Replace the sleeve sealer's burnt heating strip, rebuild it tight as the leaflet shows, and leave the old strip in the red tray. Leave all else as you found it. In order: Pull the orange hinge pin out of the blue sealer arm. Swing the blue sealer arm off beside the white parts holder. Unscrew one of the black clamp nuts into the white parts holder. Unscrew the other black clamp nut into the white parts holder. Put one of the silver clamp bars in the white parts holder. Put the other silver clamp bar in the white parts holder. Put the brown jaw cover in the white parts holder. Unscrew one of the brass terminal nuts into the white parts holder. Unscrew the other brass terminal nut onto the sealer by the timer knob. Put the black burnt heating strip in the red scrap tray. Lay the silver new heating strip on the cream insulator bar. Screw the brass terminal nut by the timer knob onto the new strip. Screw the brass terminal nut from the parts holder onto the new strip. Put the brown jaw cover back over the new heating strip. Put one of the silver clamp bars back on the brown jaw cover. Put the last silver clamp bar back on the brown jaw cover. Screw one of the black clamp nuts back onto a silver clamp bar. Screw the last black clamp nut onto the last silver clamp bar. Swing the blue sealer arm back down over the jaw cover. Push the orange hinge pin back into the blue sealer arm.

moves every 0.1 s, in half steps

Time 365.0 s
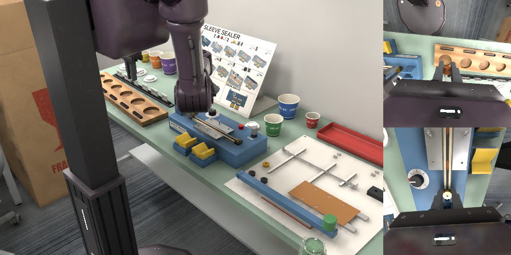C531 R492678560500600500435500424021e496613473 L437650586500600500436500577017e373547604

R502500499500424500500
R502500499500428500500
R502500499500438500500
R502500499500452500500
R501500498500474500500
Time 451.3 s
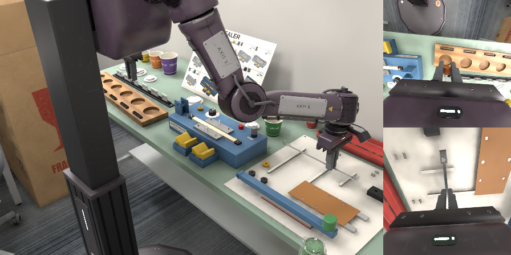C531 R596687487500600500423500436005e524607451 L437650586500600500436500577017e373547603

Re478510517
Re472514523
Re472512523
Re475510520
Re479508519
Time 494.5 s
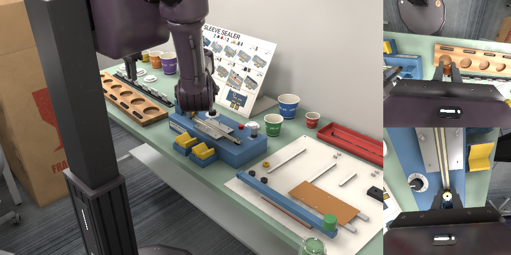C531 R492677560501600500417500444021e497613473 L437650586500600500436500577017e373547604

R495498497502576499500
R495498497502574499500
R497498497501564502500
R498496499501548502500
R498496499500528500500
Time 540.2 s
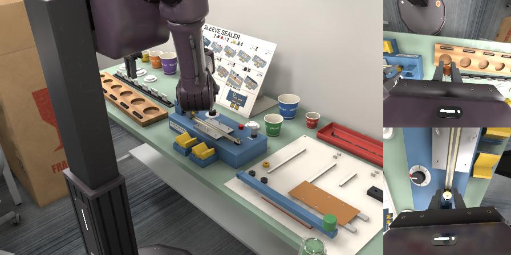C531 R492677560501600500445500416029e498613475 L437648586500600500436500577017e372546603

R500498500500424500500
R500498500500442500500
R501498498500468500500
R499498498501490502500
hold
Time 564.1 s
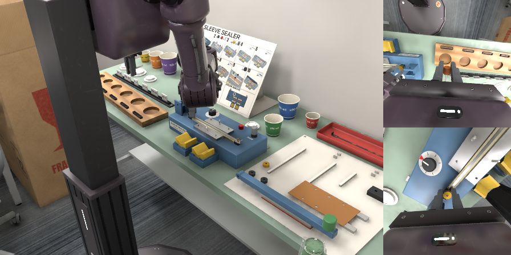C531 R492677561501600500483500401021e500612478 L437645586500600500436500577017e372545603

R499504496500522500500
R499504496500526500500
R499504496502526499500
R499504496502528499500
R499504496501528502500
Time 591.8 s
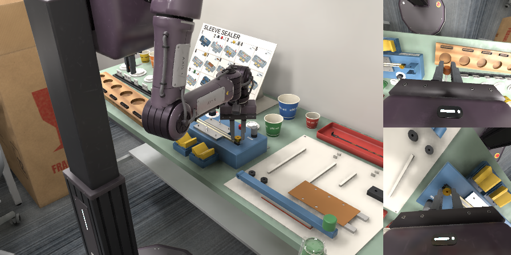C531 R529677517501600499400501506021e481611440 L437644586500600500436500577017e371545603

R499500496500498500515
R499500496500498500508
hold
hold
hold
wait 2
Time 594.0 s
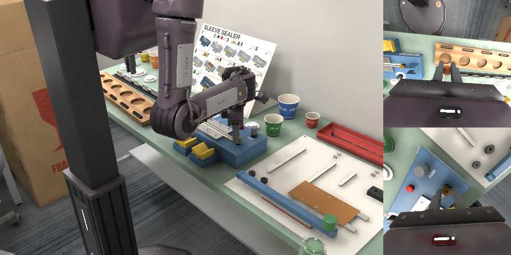C531 R527677516501600500488500401029e485612442 L437644586500600500436500577017e371545603

hold
hold
R499498498500500500471
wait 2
R501500498
hold
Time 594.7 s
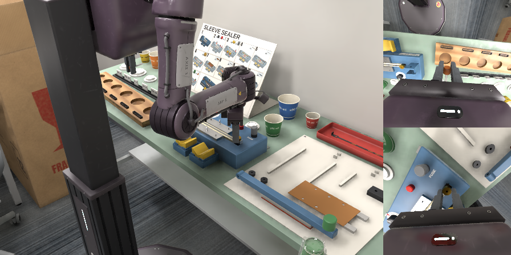C531 R527677516501600500488500401021e485612442 L437644586500600500436500577017e371545603

hold
hold
hold
R501500496500520500500
R501500496500542500500
R501500498500558500500
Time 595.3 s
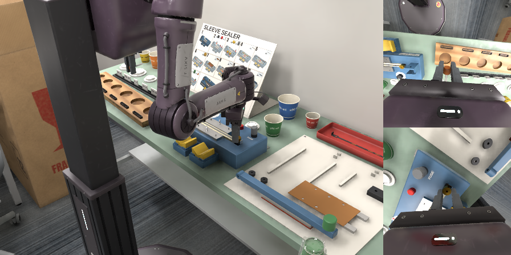C531 R527677516501600500473500404021e484612442 L437644586500600500436500577017e371545603

R501502498500570500500
R503502497500576500500
R503500497500576500500
R503500497500576500500
R503500497500578500500
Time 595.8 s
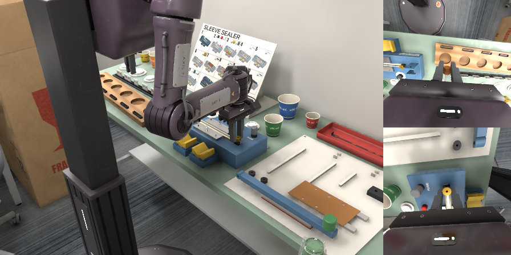C531 R528677517501600500418500442021e482611441 L437644586500600500436500577017e371545603

R503500497500578500500
R503500495500574500500
R503500495499564498500
R502500493499550498500
R500500494500528500500
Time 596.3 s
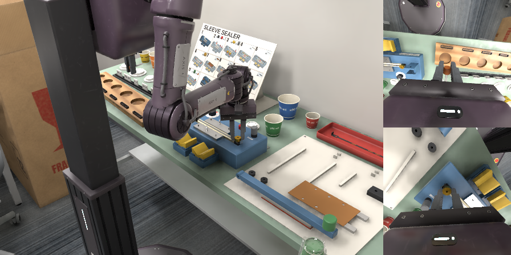C531 R529677517501600499400501501021e481611441 L437644586500600500436500577017e371545603

R500500494500510500500
hold
hold
R499500496500500500500 L499494496
hold
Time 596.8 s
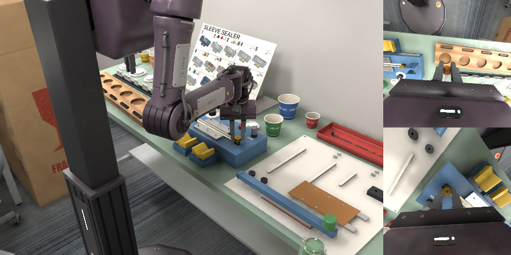C531 R529677517501600500400501505021e481611441 L436643586500600500436500577017e371545603

L501496498
L501498498
R499500496500500500514
R499500496500500500508
hold
hold
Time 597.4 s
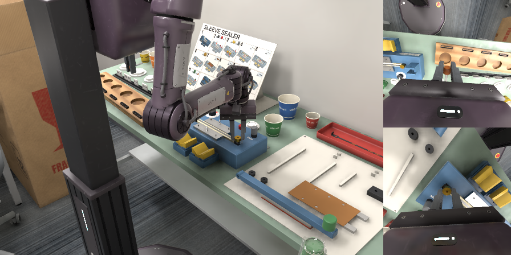C531 R529677517501600500400501505027e481611440 L437643586500600500436500577017e371545603

hold
hold
R502498499
hold
hold
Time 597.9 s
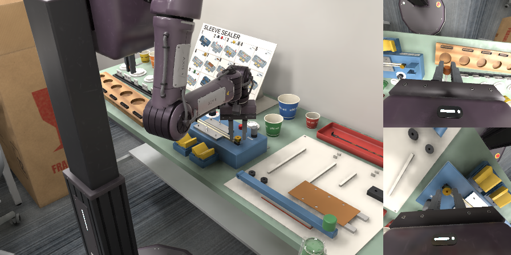C531 R529677517501600500400501505029e481611441 L437643586500600500436500577017e371545603

hold
hold
hold
R499494496
R499490496
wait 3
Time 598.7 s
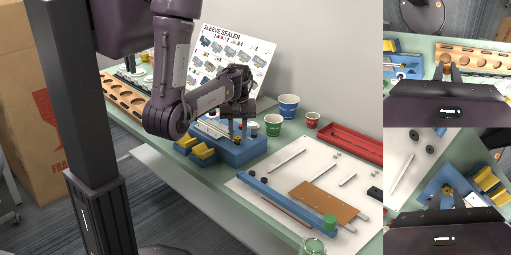C531 R529676517501600500400501505029e481611440 L437643586500600500436500577017e371545603

R499502496500478500500
R498504494500450500500
R498504494500428500500
R496500495498414501500
R497498497498408501500
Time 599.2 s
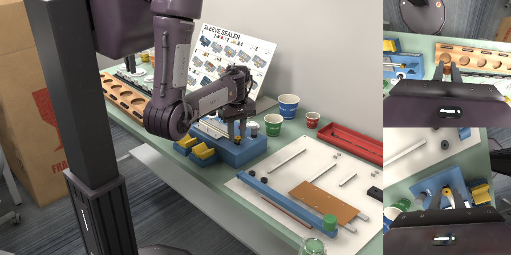C531 R528677516501600500407501463029e482611440 L437643586500600500436500577017e371545603

R499500496501408502500
R496500495501408502500
R496500493500410500500
R498500494500424500500
R500498494500442500500
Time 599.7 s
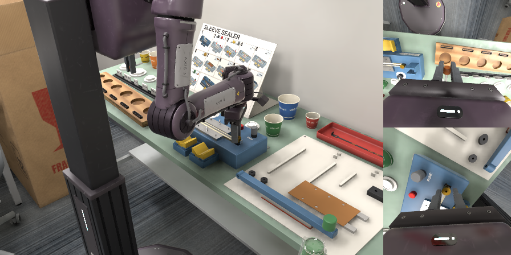C531 R527677516501600500468500405029e484612442 L437643586500600500436500577017e371545603

R499498496500468500500
hold
hold
R499500498501500502500
hold
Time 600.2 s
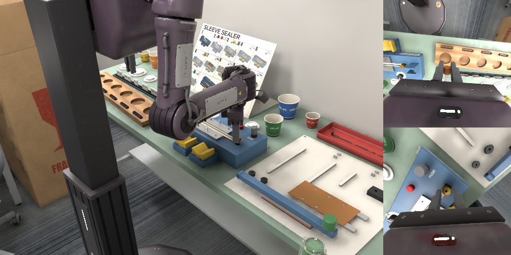C531 R527676515501600500488500401029e484612443 L437643586500600500436500577017e371545603

hold
hold
hold
R499502496
R499504496
hold
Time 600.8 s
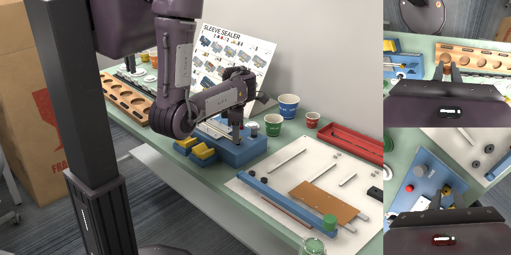C531 R527677515500600500488500401029e484612443 L437643586500600500436500577017e371545603

hold
R501500498500500500471
hold
hold
hold
hold
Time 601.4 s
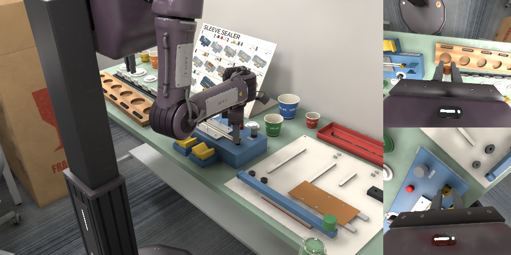C531 R527677516500600500488500401021e484612443 L437643586500600500436500577017e371545603

hold
hold
hold
R499500496500520500500
R501500498500542500500
R501500498500558500500
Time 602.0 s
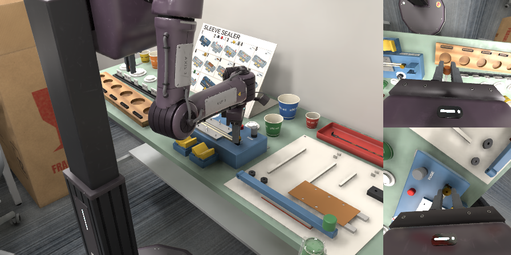C531 R527677516500600500478500402021e484612442 L437643586500600500436500577017e371545603

R501500498499570498500
R501500498499576498500
R501500498500576500500
R501500496500576500500
R503500495500576500500
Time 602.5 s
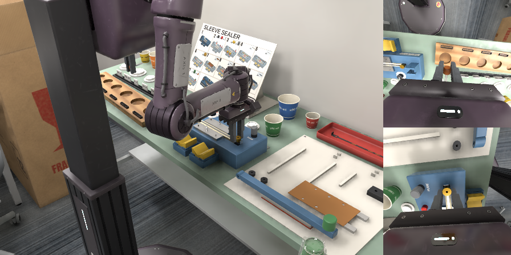C531 R528677517501600500418500443021e482611441 L437643586500600500436500577017e371545603

R503500495500576500500
R503500495500574500500
R502500493500564500500
R500500494500550500500
R500500494500528500500
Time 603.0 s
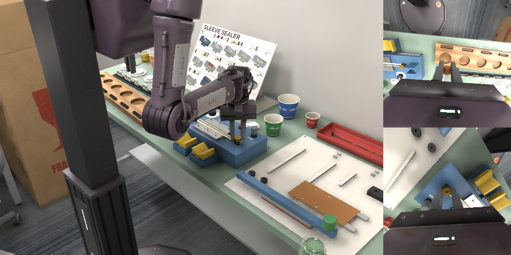C531 R529677517501600500400501497021e481611441 L437643586500600500436500577017e371545603

hold
hold
R499500496500500500500 L499494496
hold
hold
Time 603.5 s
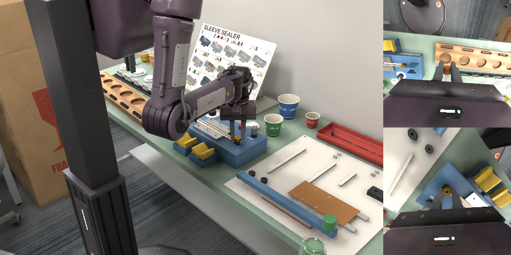C531 R529677517501600500400501505021e481611441 L437642586500600500436500577017e371544602

hold
R499500498 L501492498
hold
hold
hold
R499500498500500500515
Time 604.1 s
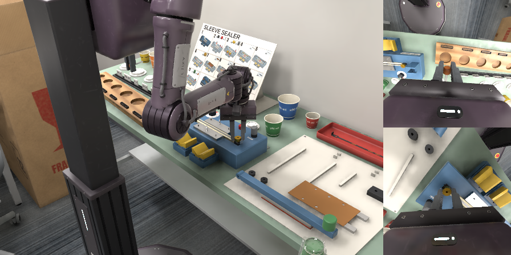C531 R529677517501600500400501505021e481611441 L437642586500600500436500577017e371544602

R499500498500500500508
L499500496
hold
R501498498
hold
hold
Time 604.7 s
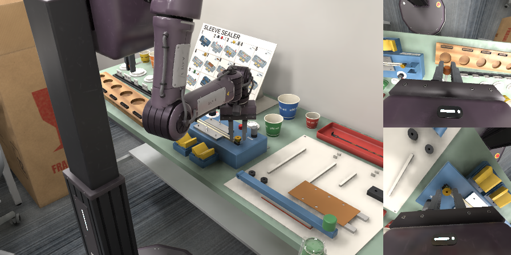C531 R529677517501600500400501505029e481611441 L437642586500600500436500577017e371544602

hold
hold
L499498498
R499494496
R499490496
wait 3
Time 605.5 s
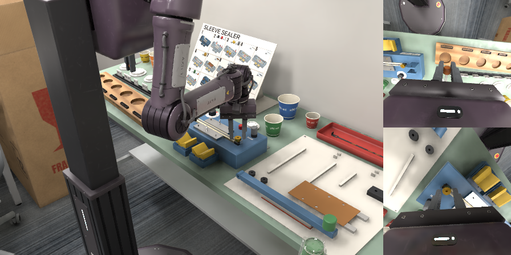C531 R529676517501600500400501505029e480611441 L437642586500600500436500577017e371544602

R499502496500476500500
R499504496500450500500
R496502495500430500500
R496500495500414500500
R498498494498408501500
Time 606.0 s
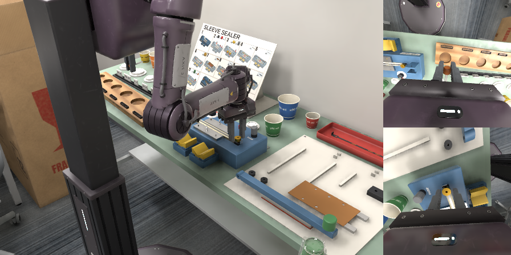C531 R528677516501600500415501447029e481611441 L437642586500600500436500577017e371544602

R499498496498408501500
R497498497500408500500
R496500493501410502500
R498500492501424502500
R498500494500442500500
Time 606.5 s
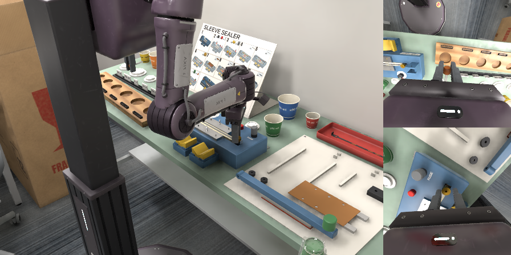C531 R527676515501600500479500402029e483612442 L437642586500600500436500577017e371544602

R499500496500468500500
hold
hold
R499498498500500500500
hold
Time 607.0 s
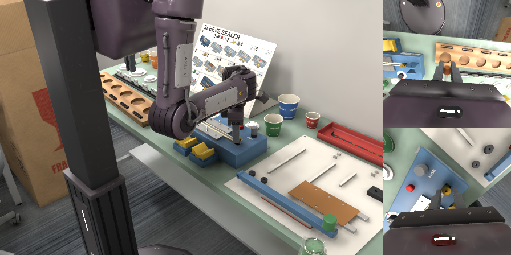C531 R527676515501600500488500401029e484612443 L437642586500600500436500577017e371544602

R501500498500500500471
hold
hold
hold
hold
hold
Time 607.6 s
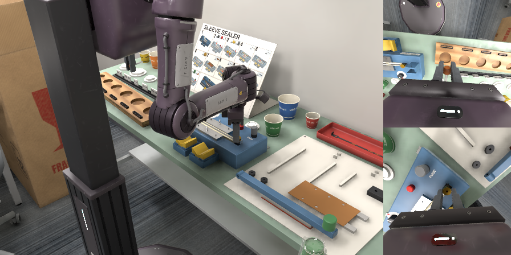C531 R527676516501600500488500401021e484612443 L437642586500600500436500577017e371544602

hold
hold
R499498496500520500500
R499498496500542500500
R499498498500558500500
R501500498500570500500
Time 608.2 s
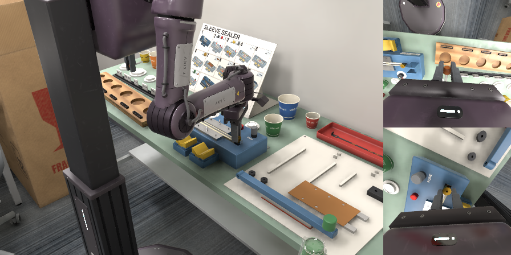C531 R527676516501600500462500407021e483612442 L437642586500600500436500577017e371544602

R501500498500576500500
R501500498500576500500
R501500498500576500500
R501500498500578500500
R501500498499578498500
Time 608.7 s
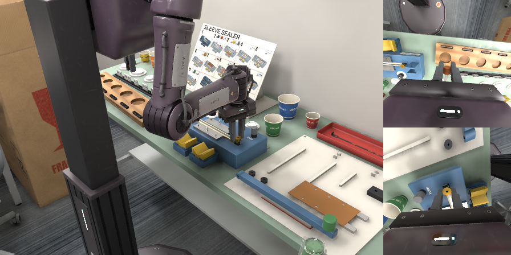C531 R528677517500600499408500462021e481611441 L437642586500600500436500577017e371544602

R501500496499574498500
R501500496502564499500
R501500496502550499500
R500500494500528500500
hold
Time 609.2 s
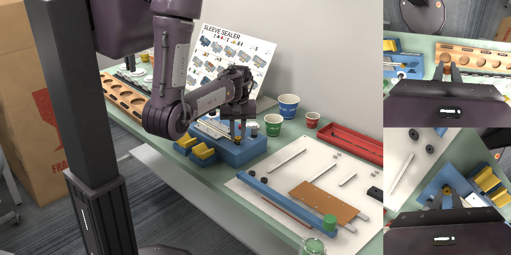C531 R529677517501600500400501505021e481611440 L437642586500600500436500577017e371544602

R498500494
hold
R498500494498500501514
R498500494498500501508
hold
hold
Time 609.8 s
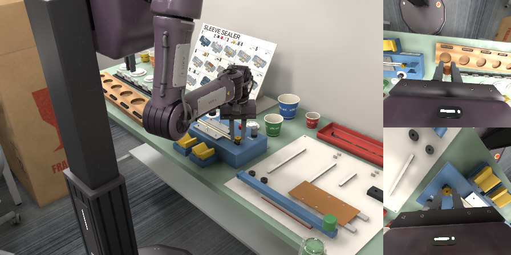C531 R529677516501600499400501505029e481611440 L437642586500600500436500577017e371544602

hold
hold
hold
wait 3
R499502498
hold
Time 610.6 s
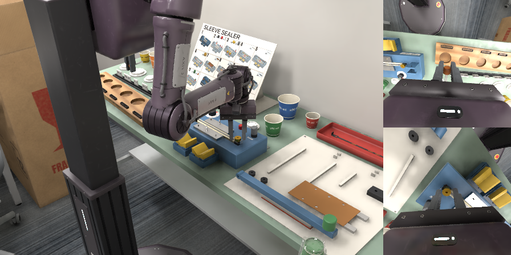C531 R528677516501600499400501505029e481611440 L437642586500600500436500577017e371544602

R501502498
hold
hold
R498498499502478499500
R498498499500450500500
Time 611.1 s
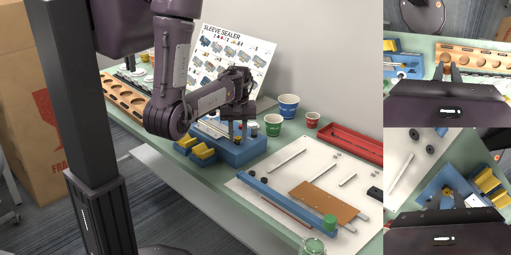C531 R528677517501600499400501498029e481611440 L437642586500600500436500577017e371544602

R496500495500428500500
R498500494500414500500
R498500494500408500500
R499498496501408502500
R497498497499408502500
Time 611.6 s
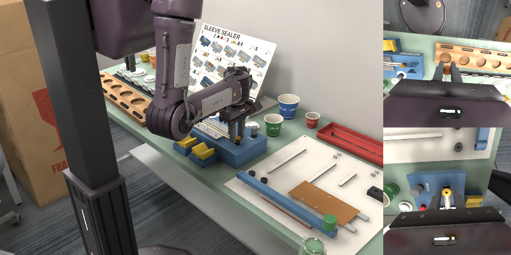C531 R528677516501600500426501433029e483611441 L437642586500600500436500577017e371544602

R496498495498410501500
R498500494500424500500
R500500494500442500500
R501500496500468500500
hold
